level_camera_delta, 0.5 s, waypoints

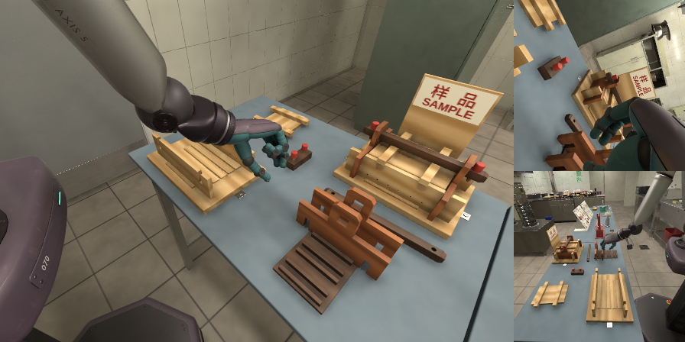R 32 326 370, 47 86 -19, 63 -18 75, 27, tips 15 26 124, 24 68 125, 6 68 125, -10 40 66, -22 39 59. Base. Camera 487, 0 67 74, 100 0 0

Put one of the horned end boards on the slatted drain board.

R636487417502498496499t500500500i500499500m500500500r500500499l500500499 B500500500
